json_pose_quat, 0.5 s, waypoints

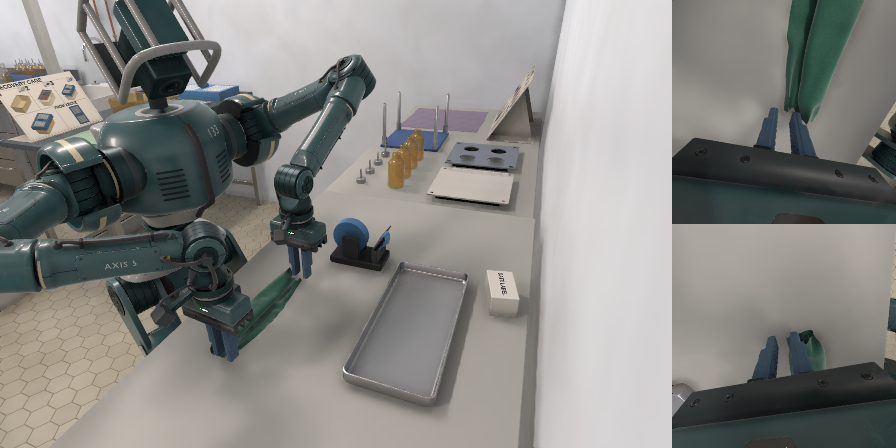R 422 -196 908, -2 0 -100, -98 -18 2, 18. L 363 55 907, -2 0 -100, -98 -17 2, 18. Base. Camera 933 -485 1440, -57 67 -48, 77 63 -5
{"right": {"position": [0.422, -0.196, 0.908], "rotation": [0.006, 0.767, -0.642, -0.007], "gripper": 0.018}, "left": {"position": [0.363, 0.055, 0.907], "rotation": [0.007, 0.766, -0.643, -0.006], "gripper": 0.018}, "base": [0.000, 0.000, 0.000]}

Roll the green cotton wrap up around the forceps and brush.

{"right": {"position": [0.420, -0.195, 0.900]}, "left": {"position": [0.363, 0.052, 0.900], "rotation": [0.006, 0.766, -0.643, -0.005], "gripper": 0.017}}
